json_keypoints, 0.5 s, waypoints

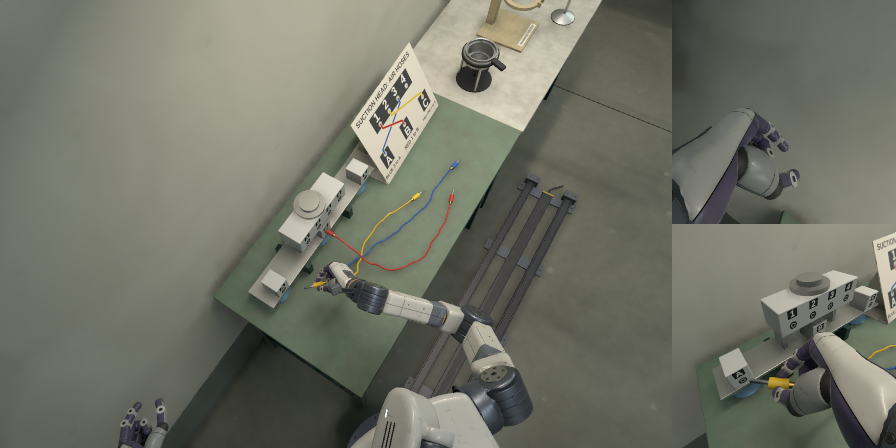R 563 0 205, 23 63 -74, 94 -35 -1, 2, tips 14 36 124, 16 59 125, 6 45 62, -10 43 56, -22 42 51. L 363 434 568, 89 -30 -33, -31 -95 2, 15, tips 15 -25 124, 15 -68 125, 6 -44 74, -10 -40 66, -21 -39 60. Base. Camera 86 80 1549, 42 -14 -90, -44 -89 -7
{"right": {"points": [535.6, -76.3, 293.9, 553.1, 3.5, 205.2, 573.4, -4.0, 205.1], "thumb": [13.7, 35.7, 124.0], "index": [16.2, 59.4, 125.3], "middle": [6.1, 45.3, 62.3], "ring": [-10.1, 43.0, 55.6], "little": [-22.2, 41.6, 50.6]}, "left": {"points": [256.0, 469.7, 607.3, 357.8, 416.8, 568.1, 368.8, 450.3, 567.2], "thumb": [15.1, -25.4, 124.4], "index": [15.2, -67.7, 125.3], "middle": [6.3, -43.7, 74.1], "ring": [-10.0, -40.3, 66.2], "little": [-21.3, -39.0, 59.7]}, "base": [0.0, 0.0, 0.000]}

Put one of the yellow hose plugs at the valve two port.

{"right": {"points": [551.0, -141.8, 327.7, 596.2, -75.6, 237.9, 611.1, -88.9, 237.7], "thumb": [21.0, 62.6, 112.3], "index": [20.4, 33.9, 113.7], "middle": [6.0, 44.8, 63.2], "ring": [-10.4, 42.4, 55.9], "little": [-21.7, 41.7, 50.9]}, "left": {"points": [256.1, 469.8, 607.4, 357.9, 416.9, 568.1, 368.9, 450.5, 567.2], "thumb": [14.6, -25.4, 124.0], "index": [14.9, -68.1, 125.3], "middle": [6.2, -43.6, 74.2], "ring": [-10.0, -40.4, 65.8], "little": [-20.7, -38.9, 59.3]}}
